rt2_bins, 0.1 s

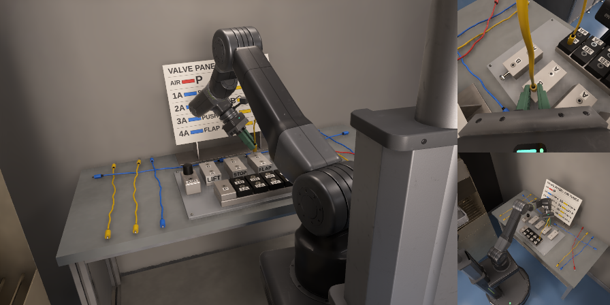R 646 44 85, -29 -53 -80, -87 48 0, 13. Base. Camera -451 244 523, 92 -9 -38, -13 -99 -7

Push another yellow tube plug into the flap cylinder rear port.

0 128 127 126 128 128 128 255 128 128 128
